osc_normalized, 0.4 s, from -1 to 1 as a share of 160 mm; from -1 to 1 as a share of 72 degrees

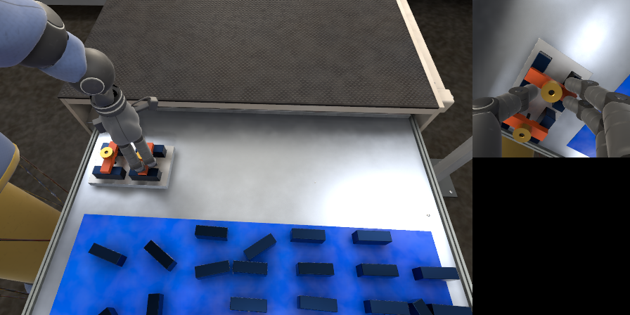R 527 204 84, 0 1 -100, 60 -80 0, 37, tips 0 -31 177, 15 29 178, -15 29 178. Base. Camera 848 -98 670, -12 49 -86, 98 20 -3

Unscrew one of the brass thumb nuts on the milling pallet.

[0.000, -0.001, -0.002, 0.004, 0.003, -0.597, 0.51, 0.000, 0.000, 0.000, 0.000, 0.000, 0.000, 0.000, 0.000, 0.000, 0.000, 0.000, 0.000]
